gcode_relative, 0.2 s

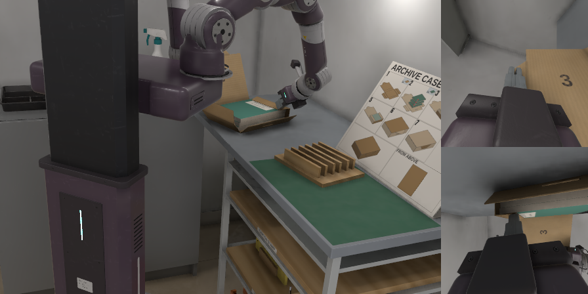R 540 -251 62, 50 62 -61, -81 57 -9, 0. L 574 3 219, 99 -13 -6, -8 -15 -99, 3. Base. Camera -1028 -680 552, 86 35 -38, 40 -92 5

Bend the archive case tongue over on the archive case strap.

T1 G91 G1 X0.0 Y0.0 Z0.0 A0.0 B0.0 C0.0 S0.4
T2 G91 G1 X0.8 Y1.5 Z2.7 A-7.0 B3.5 C-0.2 S15.8
